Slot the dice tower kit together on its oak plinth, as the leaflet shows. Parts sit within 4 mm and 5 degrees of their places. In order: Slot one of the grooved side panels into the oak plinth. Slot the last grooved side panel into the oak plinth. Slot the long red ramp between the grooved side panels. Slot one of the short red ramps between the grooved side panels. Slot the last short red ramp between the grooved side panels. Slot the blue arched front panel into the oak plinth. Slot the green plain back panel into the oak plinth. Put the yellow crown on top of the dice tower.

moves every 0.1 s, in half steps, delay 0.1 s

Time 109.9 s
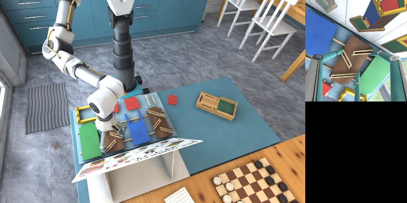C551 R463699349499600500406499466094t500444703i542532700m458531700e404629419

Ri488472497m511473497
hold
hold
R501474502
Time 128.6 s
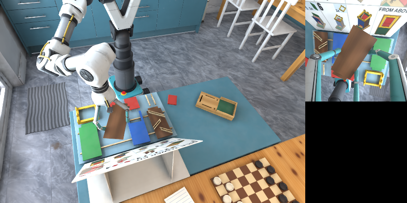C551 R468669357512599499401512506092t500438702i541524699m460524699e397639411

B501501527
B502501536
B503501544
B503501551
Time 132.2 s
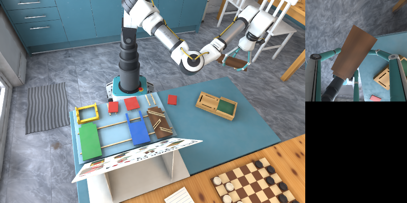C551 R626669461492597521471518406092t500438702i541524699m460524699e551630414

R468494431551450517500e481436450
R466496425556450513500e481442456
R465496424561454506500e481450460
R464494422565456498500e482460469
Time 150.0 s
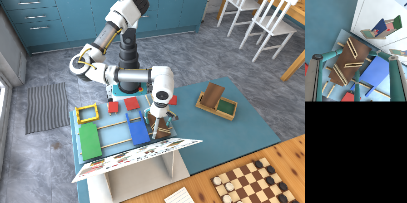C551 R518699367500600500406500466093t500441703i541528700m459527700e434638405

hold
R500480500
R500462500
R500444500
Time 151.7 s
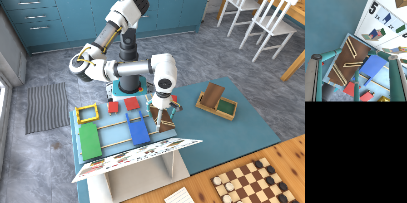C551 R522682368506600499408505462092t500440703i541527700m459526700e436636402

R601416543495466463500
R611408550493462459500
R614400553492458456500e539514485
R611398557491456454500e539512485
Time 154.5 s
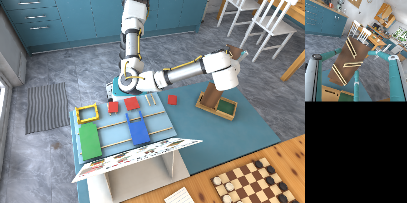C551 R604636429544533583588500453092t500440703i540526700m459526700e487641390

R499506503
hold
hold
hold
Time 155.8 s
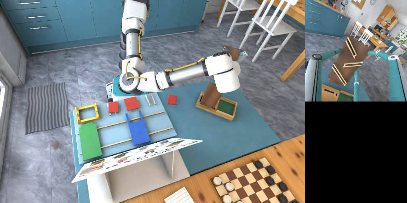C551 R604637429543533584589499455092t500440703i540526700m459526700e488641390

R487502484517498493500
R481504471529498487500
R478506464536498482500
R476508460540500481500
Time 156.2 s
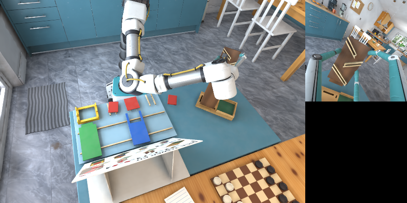C551 R602637425544521587590499455092t500440703i540526700m459526700e487647393

R477512462538500482500
R482524473530500485500
R487538484520498491500
R491550493
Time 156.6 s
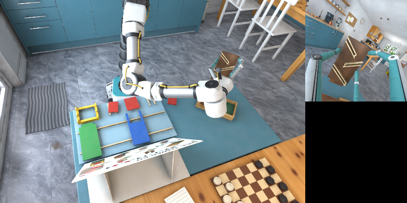C551 R599639420545501589589499455092t500440703i540526700m459526700e487655399

R495558498
R497568499503500501500
R500576500502500506500
R504582498503500507500e511512510
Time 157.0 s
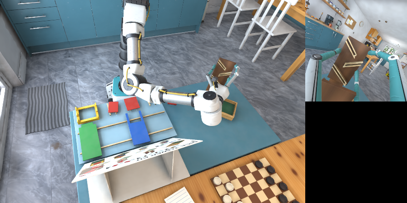C551 R599649420544499590590501456092t500440703i540526700m459526700e488658402

R506584498504500509500e517508508
R506578499504500509500
R506566499
R503544501501500506500
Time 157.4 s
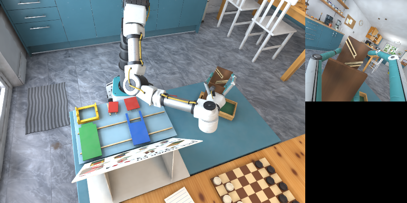C551 R600662419544499590590506456092t500440703i540526700m459526700e490660403

R501524502
R498508501
hold
R496498502
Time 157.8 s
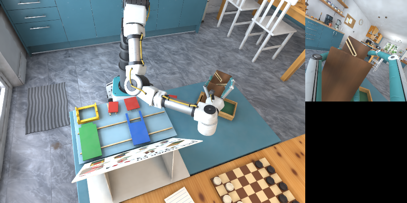C551 R601666419544500590589507456092t500440703i540526700m459526700e491660404

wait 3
R500500500500502500500
R503504501
R503508501
R502510504
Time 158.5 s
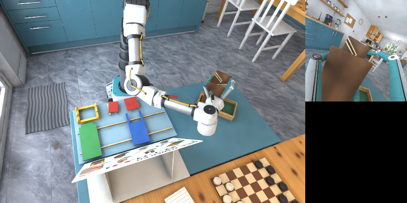C551 R601666419545500589589507455092t500440703i540526700m459526700e491661404

R501508502
R501504502501500497500
R496502502498500494500
R491502504496500491500
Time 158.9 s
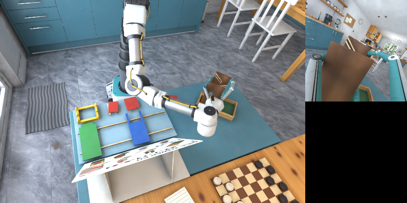C551 R602668419545499589589507455092t500440703i540526700m459526700e491661404

R485500506495500489500
R483500507495500489500
R488500507
hold
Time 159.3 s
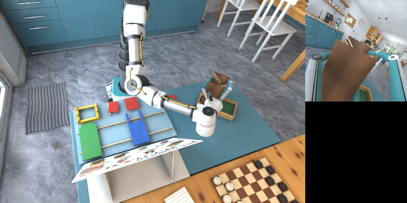C551 R600669419545499589589501455092t500440703i540526700m459526700e490662405

R495498504
hold
hold
hold
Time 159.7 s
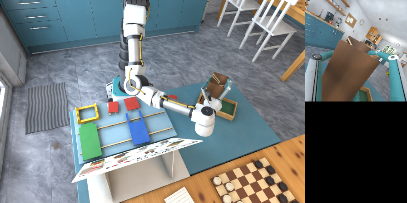C551 R600669419545499589589500455092t500440703i540526700m459526700e490663406

hold
hold
R499502503
R499508503
R499512503
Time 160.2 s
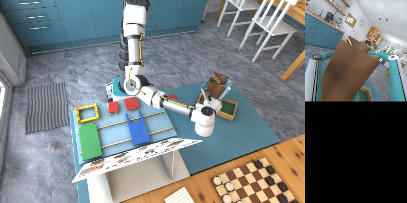C551 R600669419545499589589500455092t500440703i540526700m459526700e490663406

R497512503
R497508503
hold
hold
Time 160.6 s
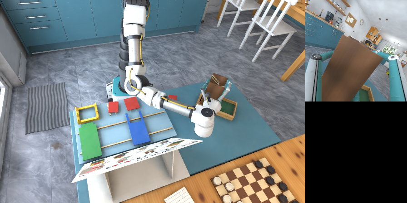C551 R600671420545499589589500455092t500440703i540526700m459526700e490663406

R497500503
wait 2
Rt500491501i515509500m485509500
Ri523513499m477513499
Rt500491501i523514498m477513498
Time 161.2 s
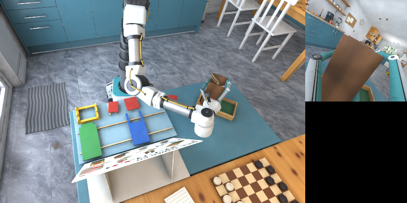C551 R600672420545499589589500455103t500436704i547529700m453529700e490663406

Rt500485499i508505499m492504499
Rt500485497i494495500m506496500
Rt500488497i490492501m510493501
Rt500494498
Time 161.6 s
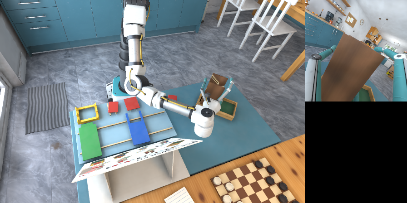C551 R600672420545499589589500455132t500418702i558535699m442535699e490663406

Rt500497499m504497501
Rt500498499i498499500
Ri499499500
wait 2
R500492496
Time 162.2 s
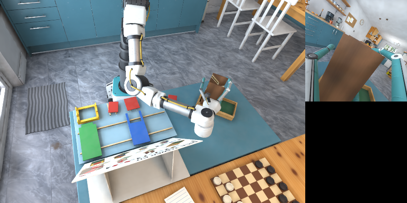C551 R600672420545499589589500455126t500413700i553530700m448531700e490663406

R502486490
R499472483
R492454477
R491422478
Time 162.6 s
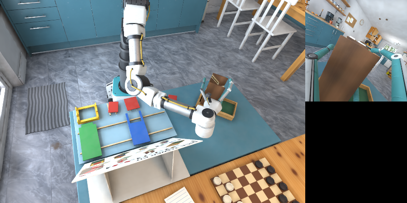C551 R600669417545499589589500455126t500413700i553530700m448531700e491662405

R491392484
R493364494499500498500
R494350501e491458465
R493350499
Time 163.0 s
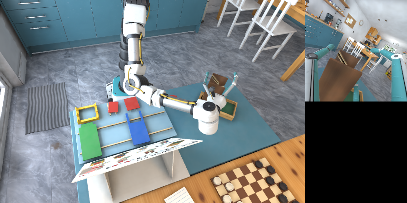C551 R599651415545499589589500455126t500413700i553530700m448531700e489657401

R492360497
R494380496
R495404498
R496436500
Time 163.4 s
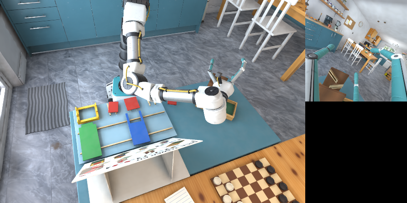C551 R598632414545499589589500455126t500413700i553530700m448531700e488651396

R496464502
hold
hold
hold
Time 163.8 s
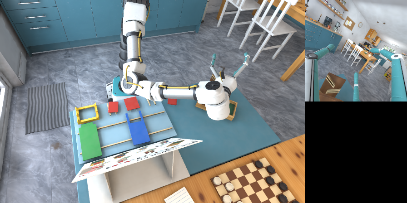C551 R598628414545499589589499455126t500413700i553530700m448531700e489650395

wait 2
B503504497
B509512490
B517521482
B524529474
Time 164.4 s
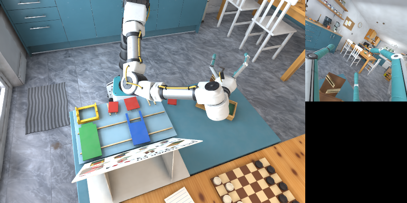C551 R598628414547499588588500453126t500413700i553530700m448531700e488650400

B529536468
B534541462
B539545457
B543549454
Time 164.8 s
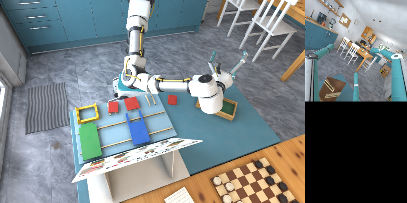C551 R598627419555499583583499445126t500413700i553530700m448531700e487650416

B545551452
B546552451
B545552451
B543551452
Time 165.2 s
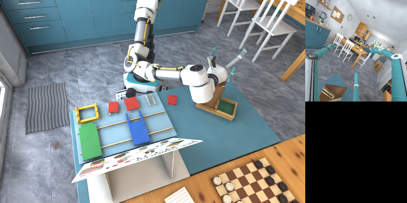C551 R600627425566499575575499434126t500413700i553530700m448531700e490650437

B541548455
B537543460
B532538465
B526531471
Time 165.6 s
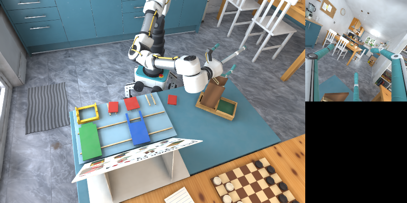C551 R602627430575499566566499425126t500413700i553530700m448531700e494650455

B520524478
B513516486
B506508493
hold
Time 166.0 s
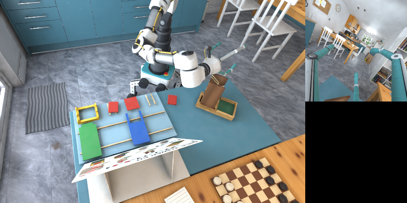C551 R603628431579499561561500421126t500413700i553530700m448531700e496650461

hold
hold
hold
R501494508
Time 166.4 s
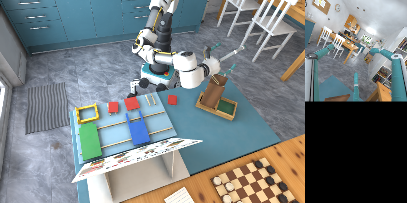C551 R603628430579499561561500421126t500413700i553530700m448531700e496650461

hold
hold
hold
hold
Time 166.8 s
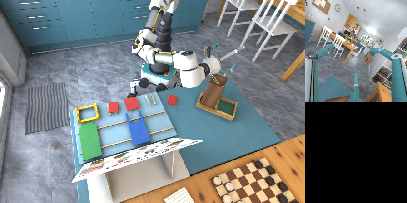C551 R603628431579499561561499421126t500413700i553530700m448531700e496650461

R492500506494498507500t500504500
R484502509486496513500t500509500
R472506510475492524500t500511500
R461510510468492531500t500511500
R447514508460492539500t500511500
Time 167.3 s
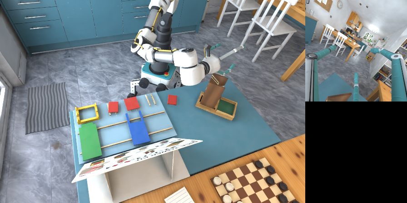C551 R601629432577509563563498422119t500424700i553530700m448531700e493645459

R433518505454492546500t500511500
R416522497450494550500t500510500
R400526486449498553500t500508500i486492499m513492499
R382532474449504553500t500500499i500499500m500499500e438440503
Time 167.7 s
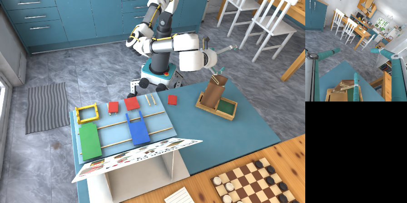C551 R590635432569541559566496425108t500438700i552530700m449530700e487637458

R370536467449508553500t500501500i503502500m496502500e420432512
R361542464450510552500e405422523
R359544465454512550500e408434533
R355548462460514548500e421456538
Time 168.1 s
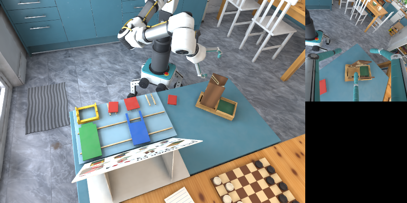C551 R569643425556572541564494424107t500440700i552530699m448530700e473628461

R350550460463514546500e434482544
R349552463468516542500e443500549
R351552468472518540500
R354554474475520537500
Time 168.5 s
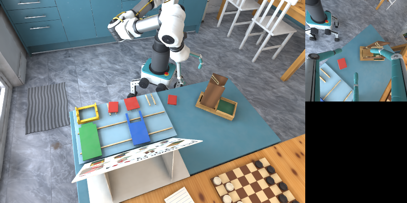C551 R545653418539589522559494420108t500440700i552530699m447530700e463626469

R353554478478520535500
R352558485482520534500
R351562492486520532500e448506566
R353564498487522532500
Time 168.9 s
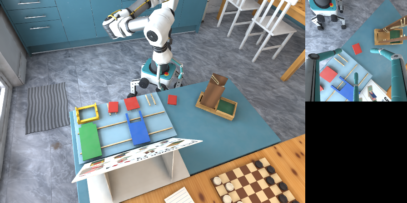C551 R525661414525596509553494415108t500440700i552530699m447530700e457628476

R353564502488522529500
R356568510492520527500
R361574516495520524500e466524573
R379582522498518520500e475528568
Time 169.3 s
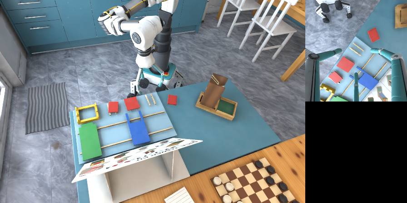C551 R498673413509600501542497409108t500440700i552530699m447530700e448631491

R404588524498514516500
R441586519
R471576513
R490552507
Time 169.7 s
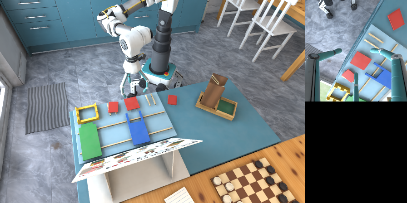C551 R484685416502600500536500407108t500440700i552530699m447530700e446634498

hold
R501510502
hold
hold
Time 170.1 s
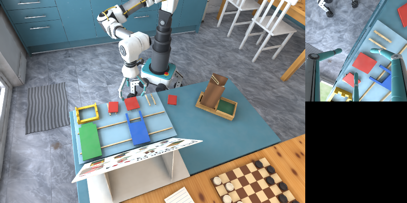C551 R482692417501600500536500407108t500440700i552530699m447530700e446636500

hold
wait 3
R504496498
hold
hold
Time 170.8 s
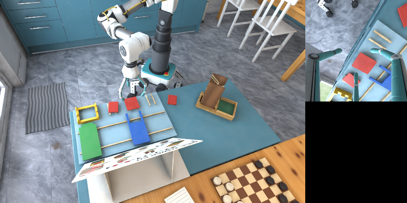C551 R483692416501600500536500407108t500440700i552530699m447530700e446636500

R501498502
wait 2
Rt500484500
hold
Rt500486500
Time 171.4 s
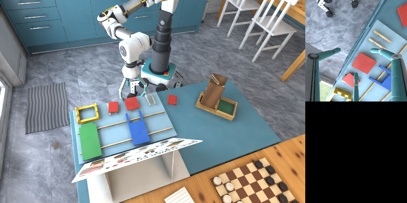C551 R483692416501600500536500407117t500427700i552530699m447530700e446636500

Rt500489500
Rt500489500
hold
hold
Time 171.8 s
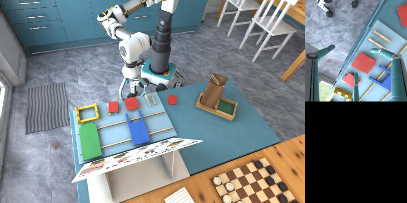C551 R483692416501600500536500407126t500413700i552530699m447530700e446636500

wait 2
R489502500500502500500
R478508501500504500500
R477518501
R485526500
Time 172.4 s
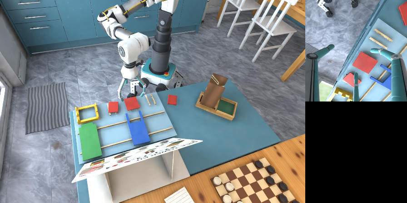C551 R480693416501600500534500406126t500413700i552530699m447530700e446636501

R494530501
R498530501
R501520502
hold
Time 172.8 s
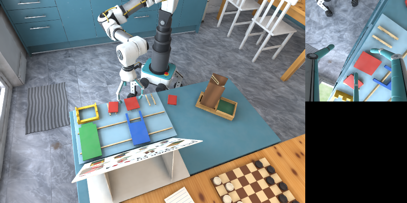C551 R479698416501600500534500406126t500413700i552530699m447530700e446638502

hold
R501500502
hold
hold
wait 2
